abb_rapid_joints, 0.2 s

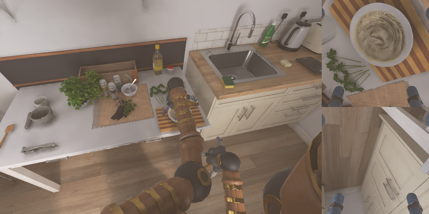R joints 10 -33 10 136 0 -76 15, 382 -401 24, 40 -21 -89, 75 -48 45, 195, tips 0 -110 179, 109 0 179, 0 109 179, -109 0 179. L joints -77 60 78 77 -45 -77 9, 696 -273 151, 28 -24 -93, -96 -12 -26, 195, tips 0 110 179, 110 0 179, 0 -110 179, -110 0 179. Torso joints 404. Camera 109 -21 885, 63 -14 -76, -22 -98 0
T_ROB_R: MoveAbsJ [9.6,-32.8,10.3,135.5,0.4,-76.3,14.9], vmax, fine, tool0;
T_ROB_R: g_MoveTo 195.4;
T_ROB_R: Set_thumb [0.0,-109.6,178.9];
T_ROB_R: Set_index [109.4,-0.1,179.0];
T_ROB_R: Set_middle [0.0,109.4,179.0];
T_ROB_R: Set_ring [-109.4,-0.1,179.0];
T_ROB_L: MoveAbsJ [-77.5,60.2,77.6,77.4,-45.0,-76.5,8.8], vmax, fine, tool0;
T_ROB_L: g_MoveTo 195.4;
T_ROB_L: Set_thumb [0.0,109.7,178.8];
T_ROB_L: Set_index [110.3,-0.4,179.0];
T_ROB_L: Set_middle [-0.2,-109.8,178.7];
T_ROB_L: Set_ring [-109.8,0.3,179.1];
Set_torso [403.6];

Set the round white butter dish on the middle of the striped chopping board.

T_ROB_R: MoveAbsJ [9.6,-32.7,10.3,135.4,0.4,-76.3,14.9], vmax, fine, tool0;
T_ROB_R: Set_index [109.3,-0.1,179.0];
T_ROB_R: Set_middle [0.0,109.3,179.0];
T_ROB_R: Set_ring [-109.3,-0.1,179.0];
T_ROB_L: MoveAbsJ [-83.5,58.3,80.0,88.5,-40.3,-76.6,4.4], vmax, fine, tool0;
T_ROB_L: Set_thumb [0.0,109.2,178.9];
T_ROB_L: Set_index [110.2,-0.5,179.1];
T_ROB_L: Set_middle [-0.1,-109.3,178.9];
T_ROB_L: Set_ring [-110.5,0.3,179.2];
